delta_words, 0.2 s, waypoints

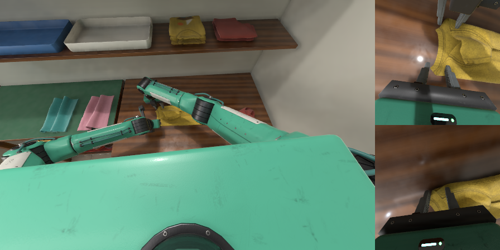R -191 710 492, 14 99 4, 99 -14 3, 38. L -198 707 363, 10 86 51, 99 -14 4, 37. Base. Camera 1486, 0 89 45, 100 0 0

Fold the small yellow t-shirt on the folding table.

R down 4 near 1 close 3 L left 1 down 3 close 3 B500500500
